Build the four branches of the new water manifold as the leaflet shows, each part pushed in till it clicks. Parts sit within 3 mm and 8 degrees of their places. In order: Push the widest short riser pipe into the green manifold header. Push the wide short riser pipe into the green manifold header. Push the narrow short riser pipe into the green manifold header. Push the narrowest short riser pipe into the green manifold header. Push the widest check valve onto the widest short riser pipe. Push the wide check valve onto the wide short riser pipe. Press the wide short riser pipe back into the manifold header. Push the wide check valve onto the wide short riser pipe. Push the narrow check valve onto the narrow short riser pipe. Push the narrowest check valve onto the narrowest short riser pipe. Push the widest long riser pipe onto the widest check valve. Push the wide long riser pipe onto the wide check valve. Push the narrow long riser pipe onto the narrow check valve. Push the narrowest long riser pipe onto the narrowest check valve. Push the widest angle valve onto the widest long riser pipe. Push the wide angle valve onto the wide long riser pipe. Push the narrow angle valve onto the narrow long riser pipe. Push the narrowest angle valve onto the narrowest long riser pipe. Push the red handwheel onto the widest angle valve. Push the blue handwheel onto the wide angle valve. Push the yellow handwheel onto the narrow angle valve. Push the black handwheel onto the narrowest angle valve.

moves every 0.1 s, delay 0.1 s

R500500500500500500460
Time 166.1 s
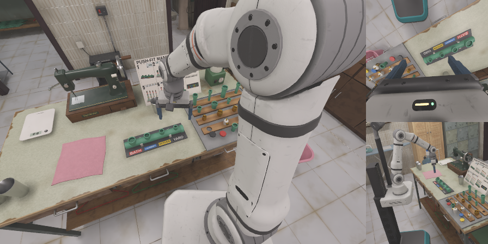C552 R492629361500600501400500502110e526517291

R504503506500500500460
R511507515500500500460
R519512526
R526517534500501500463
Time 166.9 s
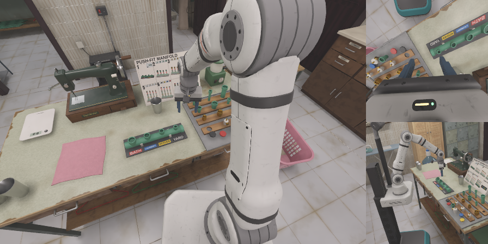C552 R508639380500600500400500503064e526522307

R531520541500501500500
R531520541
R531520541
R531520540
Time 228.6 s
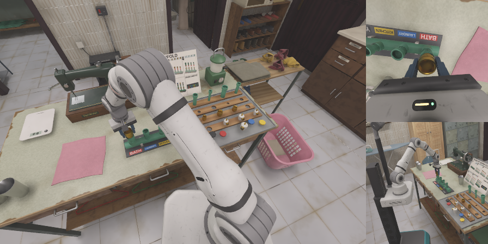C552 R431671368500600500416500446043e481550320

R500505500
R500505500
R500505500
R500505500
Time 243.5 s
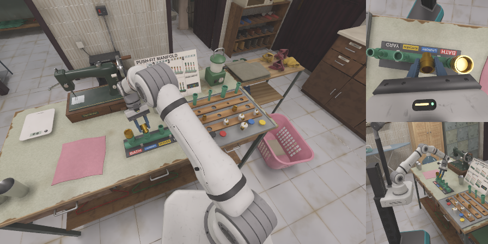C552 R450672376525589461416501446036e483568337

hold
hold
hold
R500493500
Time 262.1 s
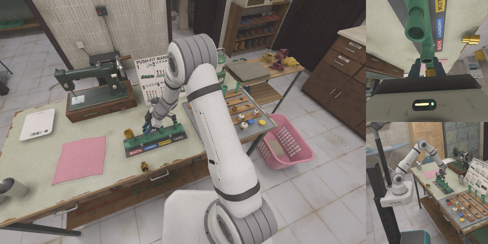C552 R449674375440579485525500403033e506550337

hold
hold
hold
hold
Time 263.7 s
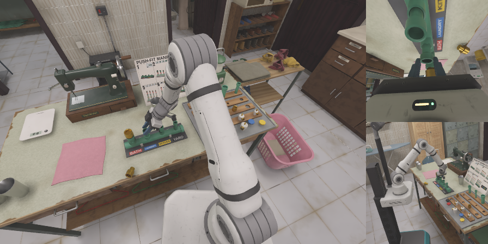C552 R449674375440579485525500403033e506550337

R501500500500500500490
hold
hold
R501501500
R501503500
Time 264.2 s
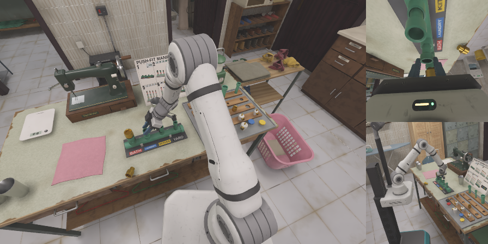C552 R449674375440578485525500403032e506550337

R501505500
R501505500
R501505500
R501506501
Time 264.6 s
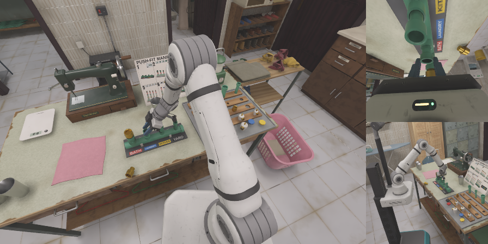C552 R449676375440578485525500403032e506551338

R501508501
R501510501
R501512501501500498500
R500500501500500500500
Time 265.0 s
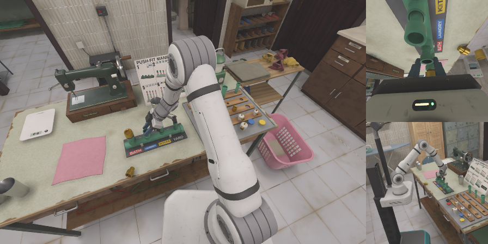C552 R449676376439578485524500403033e505552339

R500500501500500499500
hold
hold
hold
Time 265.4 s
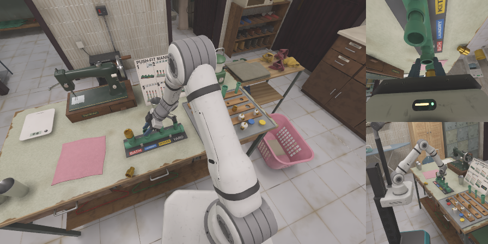C552 R449676375439578485524500403032e505551338

hold
R502500501501500499500
hold
hold
R501499500500500500500
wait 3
R500499500
hold
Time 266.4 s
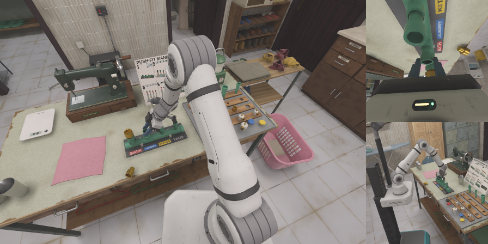C552 R449676375440578485524500403032e505551338

hold
hold
R501499500500500500514
R501500500500500500510
hold
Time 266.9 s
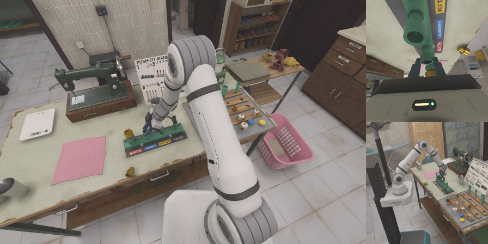C552 R449676375440578485524500403037e505551338

hold
R499500500500500500519
R500491500
R501479500
R501471497501498497500
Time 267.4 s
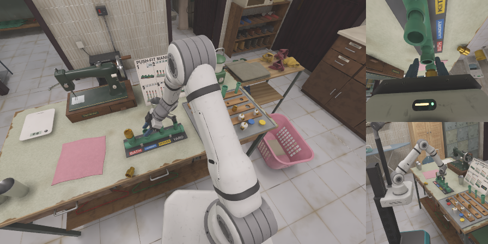C552 R449675375440578485524500403043e505550337

R499472491502496492500
R497479486504493488500
R497485483505491485500
R497490482506490484500
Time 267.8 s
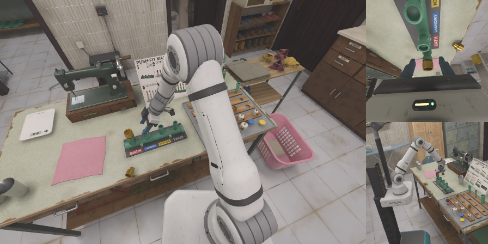C552 R449665372448584485530501404061e506542329

R497492482506490484500
R497494481507490484500
R497494483508491484500
R497495483508491484500
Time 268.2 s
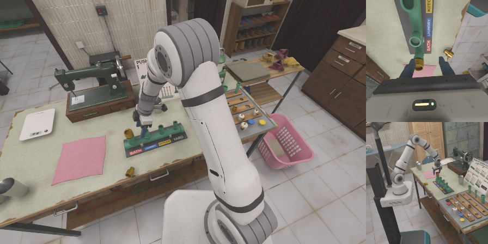C552 R448661365471595487543501410061e501537319

R497496483508490485500
R498498483509490485500
R498499484510490485500
R497500484510490486500
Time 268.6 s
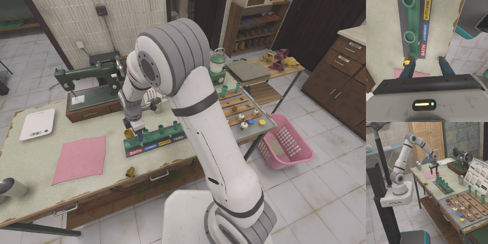C552 R446659358493600496555500416061e495534311

R496502484510490486500
R496503485511490486500
R496505485512490487500
R496506485512491488500
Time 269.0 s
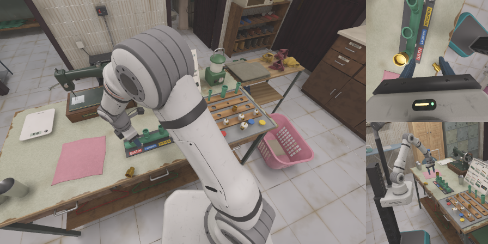C552 R444660351513598512566500425061e488535304

R495508485512491488500
R495509486513490488500
R495511486514490489500
R495512485514490489500
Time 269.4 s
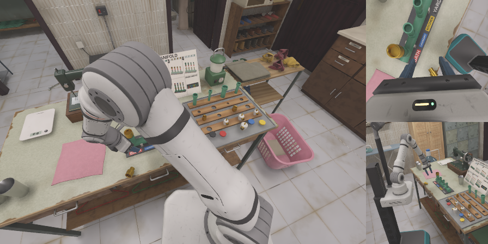C552 R442663345527591531576500435061e480538298

R494513485514490490500
R493515486514490491500
R493516486514490491500
R493517485515490491500
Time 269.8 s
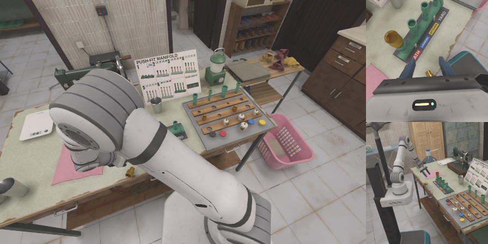C552 R440668339533578553585500447061e469544290

R492518485516490492500
R492519485515491493500
R493521486514491494500
R494522489512493495500
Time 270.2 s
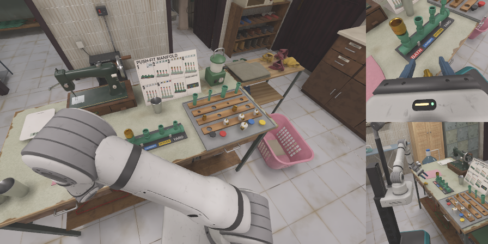C552 R437676333533561572591500459061e457556282

R496523493508495497500
R498517497504498499500
hold
hold
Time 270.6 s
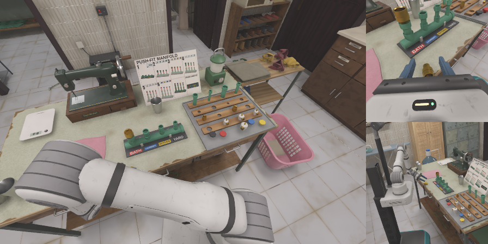C552 R435685329530550582594500465061e449568277

hold
R500501500500499499500
R500504500500496499500
R499507500500494500500
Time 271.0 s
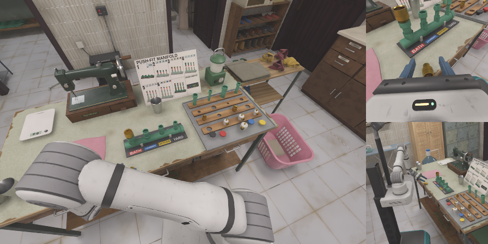C552 R435685329530549582594500466061e449568277

R499509500499492500500
R499510500499491500500
R499510500500492500500
R499510500500493500500
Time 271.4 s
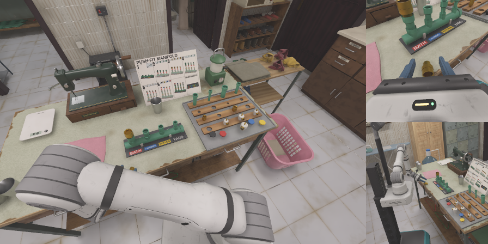C552 R434689329521550584597499476061e448570276

R499511500499495500500
R500512500
R500513500
R500513500
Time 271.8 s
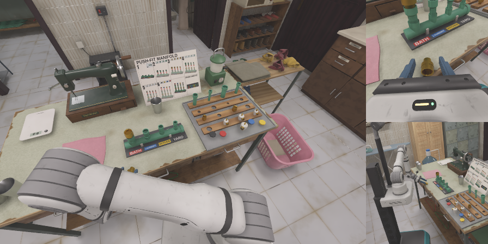C552 R434693329515550585599499483061e447573276

R500512500
R500511500
R500507500
hold
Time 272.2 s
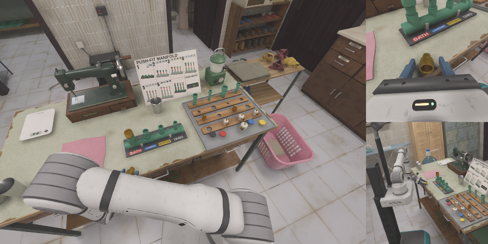C552 R434699329515550585599499483061e445577277

hold
R500500500500500500460
R500500500500500500460
R500500500500500500460
R501500500500500500460
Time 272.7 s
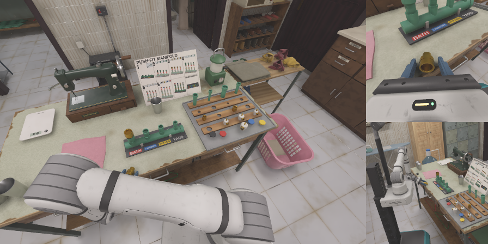C552 R434699329515550585599499483052e445578277

R500500500500500500460
R500500500500500500490
R500500500500500500490
R500500500500500500490
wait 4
R500488500500500501500
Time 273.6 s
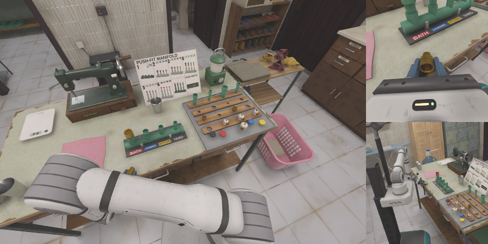C552 R434699329515550585599499483036e445578277

R501475501500501502500
R504464506496504502500
R507461512491507502500
R508463517487509503500
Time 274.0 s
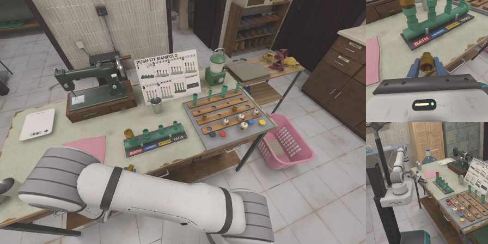C552 R435691330516552584598501481036e448569278

R509467518486511504500
R509471518486511504500
R508473518486511504500
R508475518486511505500
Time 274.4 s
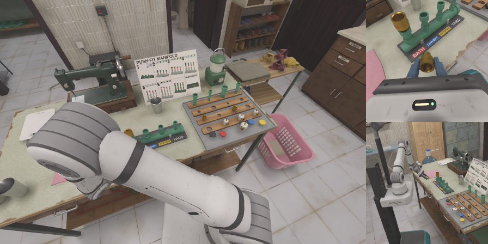C552 R438677337524568569594501467036e462551286

R508477518487511506500
R508479518487511507500
R507481517487511507500
R507483517487511507500
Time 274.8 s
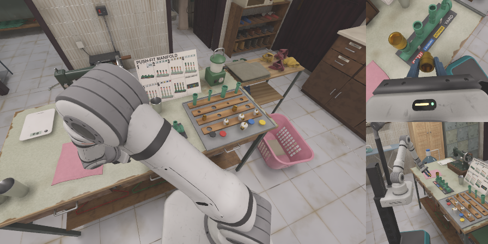C552 R441667345527582551588501453036e474541294

R507485518488511507500
R506487518488511508500
R506489518488511509500
R506492518489511510500
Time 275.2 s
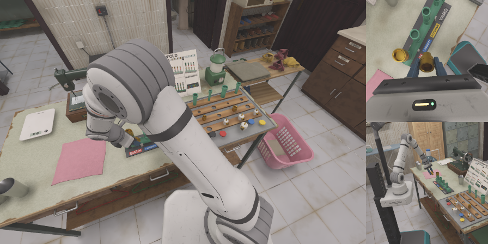C552 R444661352524592531579500439036e483537301

R505493518489511510500
R505496518489511510500
R504498518490511511500
R505500518491511512500
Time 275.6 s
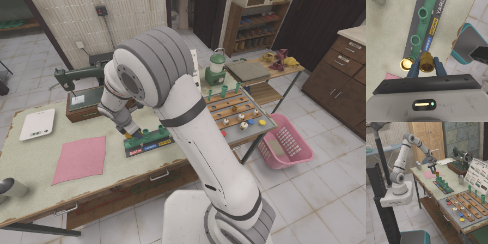C552 R447658360513598513569500427036e490536308

R504501519491511512500
R504503519491511512500
R503505519491511512500
R503507519493510512500
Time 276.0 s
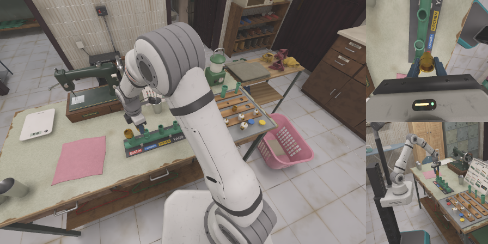C552 R449659368497600499556500417036e495537316

R504510517494509511500
R502515512496506508500
R501517506498504504500
R500512502
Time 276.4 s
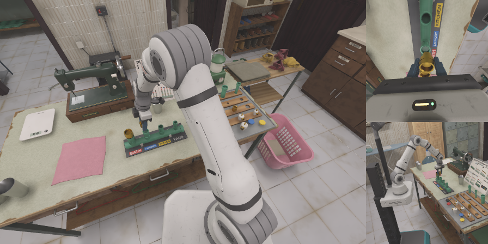C552 R450663374482598491545500411036e499541324

hold
hold
hold
hold
R500502500
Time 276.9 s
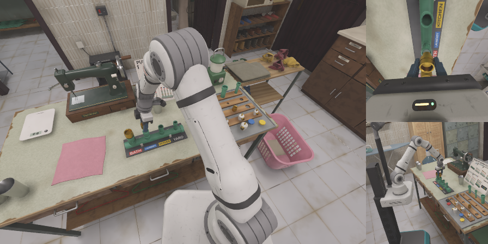C552 R450666375480598491544500410036e498543325

R499504500
R499505500
R499505500
R500505500
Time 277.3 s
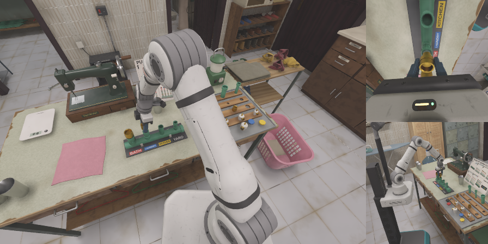C552 R450668375481598491544500410036e498543326

R500505500
R500505500
R500505500
R500505500
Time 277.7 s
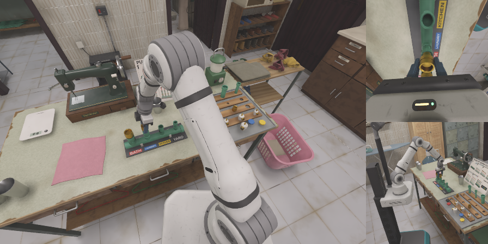C552 R450670375480598491544500410036e497545327

R500499500
hold
hold
hold
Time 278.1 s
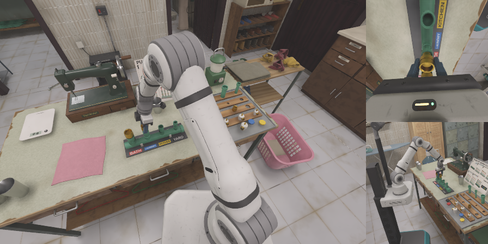C552 R449670375480598491544500410036e497545327

hold
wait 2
R501500499
R501501499
R500502499
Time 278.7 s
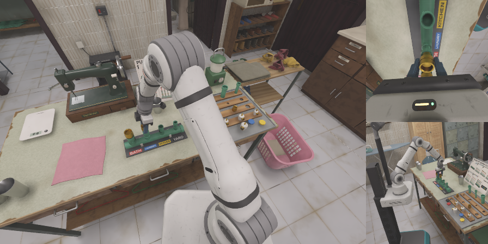C552 R450670375480598491544501410036e497545327

R500503500
R500505500
R501505500
hold
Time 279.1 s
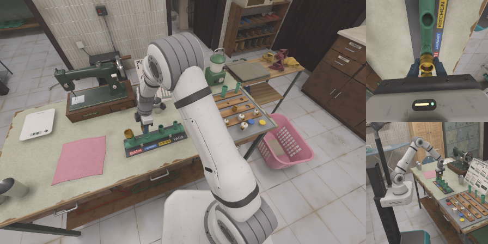C552 R450672375480598491544500410036e497545327

R501500500500500500500
hold
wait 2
R501502500
R501504500
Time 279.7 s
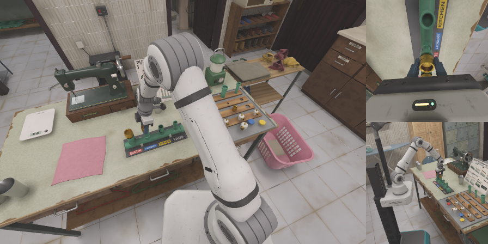C552 R450672375480598491544500410036e496546328

R501505500
R501505500
R501505500
R501507500
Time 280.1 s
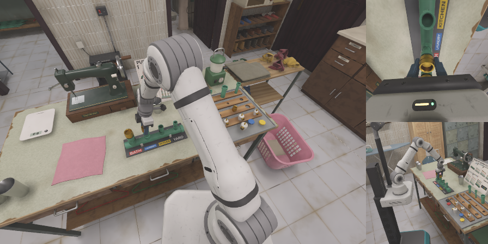C552 R449673375480598491544501410036e496546328

R501509500
R501511500
R501512500
R500499501
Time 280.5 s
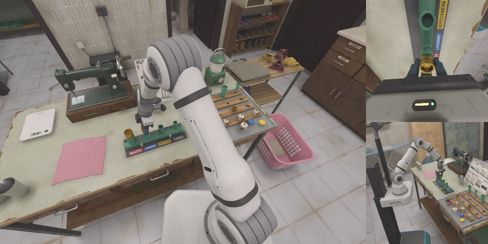C552 R449674375480598491544501410037e496547329

hold
R500496500500500500500
hold
hold
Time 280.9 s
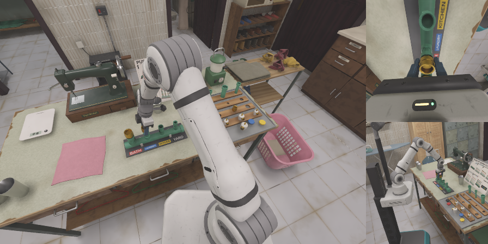C552 R450674375480598491544500410036e496547328

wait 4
R500499499
hold
hold
hold
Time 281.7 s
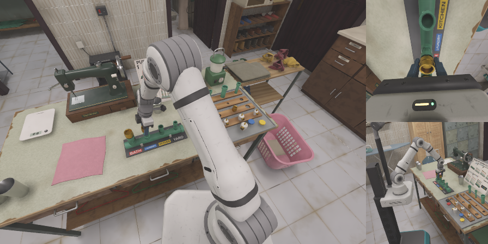C552 R450674375480598491544501410036e496547328

R500499500
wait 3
R500500500500500500514
R500500500500500500510
hold
hold
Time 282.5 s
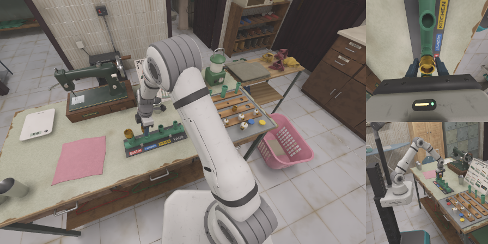C552 R449674375480598491544500410047e496547329

R500497499500500500510
R501484499
R503473501
R511471505500503500500
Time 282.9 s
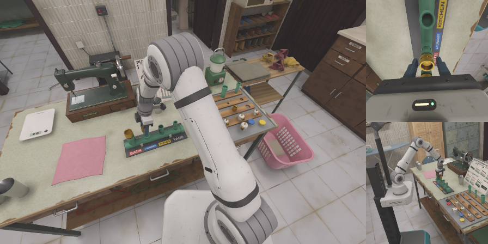C552 R450670375480598491544500410053e497545327

R521478509500506499500
R536487516500510498500
R546495520500512498500
R552501522500513498500
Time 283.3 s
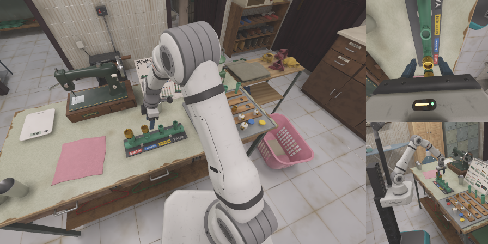C552 R461662380481598493534500406056e503540325

R553504522501514497500
R553506522501514497500
R552506523501514497500
R552506523500514497500
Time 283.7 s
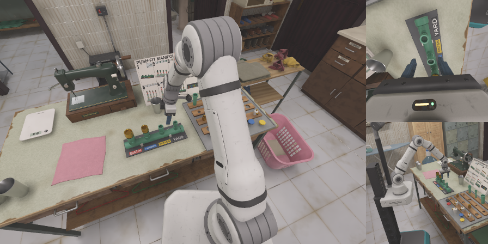C552 R483664389483598497515500401056e513539329

R552506523500514497500
R553506522500514497500
R553506522500514497500
R553506522500514497500
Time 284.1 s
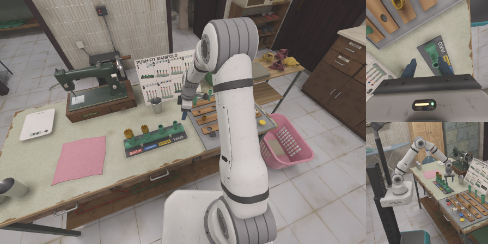C552 R504667398486599500495499400056e523540334

R553506522500514497500
R553506522500514497500
R552506522500514497500
R552506522499514497500
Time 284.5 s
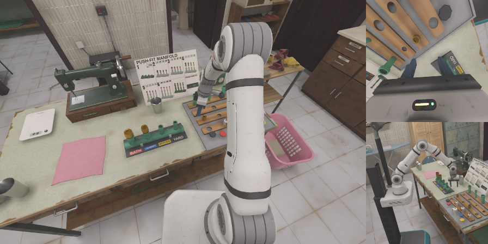C552 R527669407490599502475499403056e534544339

R552506522499514497500
R553506522499513497500
R553506522500513497500
R553506522499514497500
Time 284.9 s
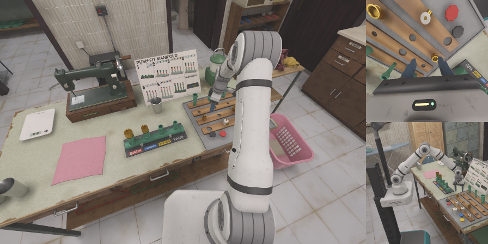C552 R549672416494600502457499410056e544550344

R552506521499514498500
R552507522499514498500
R552509521499514497500
R548513520499513497500
